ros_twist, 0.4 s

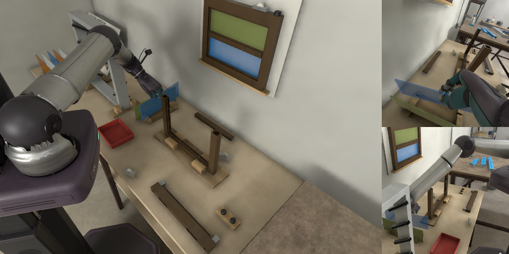R 369 559 134, 32 19 -93, 51 -86 0, 0, tips 14 39 125, 24 51 126, 6 54 125, -10 40 58, -21 40 53. Camera 315 -446 845, 15 72 -68, 98 -20 0

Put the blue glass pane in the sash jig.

twist: {linear: {x: 0.000, y: -0.012, z: 0.061}, angular: {x: 0.00, y: 0.00, z: 0.00}}
gripper: {position: 0.000}
thumb: {thumb_x: 0.000, thumb_y: 0.000, thumb_z: 0.000}
index: {index_x: 0.000, index_y: 0.000, index_z: 0.000}
middle: {middle_x: 0.000, middle_y: 0.000, middle_z: 0.000}
ring: {ring_x: 0.000, ring_y: 0.002, ring_z: -0.004}
little: {little_x: -0.001, little_y: 0.002, little_z: -0.004}
